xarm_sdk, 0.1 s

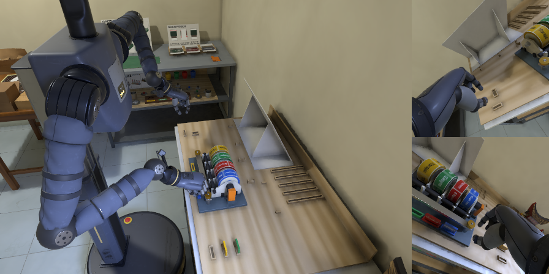R 364 -136 112, 23 3 -97, 97 12 23, 12, tips 15 28 124, 15 65 125, 6 43 74, -10 40 66, -21 39 59. L 299 331 175, 9 2 -100, -99 -13 -9, 9, tips 15 -30 124, 15 -64 126, 6 -44 74, -10 -40 66, -22 -39 60. Base. Camera 358 -786 891, 4 78 -62, 100 -5 -1
right.set_servo_cartesian([364.1, -135.5, 111.9, 166.4, -0.4, 97.0])
right.set_gripper_position(103)
right.move_thumb(14.9, 27.8, 124.5)
right.move_index(15.4, 65.4, 125.2)
right.move_middle(6.2, 43.5, 74.4)
right.move_ring(-10.0, 40.0, 65.9)
right.move_little(-21.4, 39.1, 59.4)
left.set_servo_cartesian([299.1, 330.5, 175.3, -174.6, 0.2, -82.4])
left.set_gripper_position(80)
left.move_thumb(14.8, -29.6, 124.4)
left.move_index(15.1, -63.7, 125.6)
left.move_middle(5.9, -43.6, 74.3)
left.move_ring(-9.5, -40.3, 66.1)
left.move_little(-21.6, -39.4, 59.5)
base.move(0.0, 0.0, 0.0)

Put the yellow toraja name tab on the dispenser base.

right.set_servo_cartesian([373.9, -183.1, 111.8, 166.6, 0.1, 97.3])
right.set_gripper_position(106)
right.move_thumb(15.1, 27.7, 124.5)
right.move_index(15.2, 66.1, 125.3)
right.move_middle(6.1, 43.4, 74.5)
right.move_ring(-10.1, 40.3, 65.7)
right.move_little(-21.3, 39.2, 59.4)
left.set_servo_cartesian([299.0, 331.1, 175.1, -174.6, 0.2, -82.4])
left.set_gripper_position(78)
left.move_thumb(14.9, -29.6, 124.4)
left.move_index(14.7, -63.5, 125.5)
left.move_middle(5.8, -43.7, 74.5)
left.move_ring(-9.6, -40.1, 65.9)
left.move_little(-21.4, -39.4, 59.6)
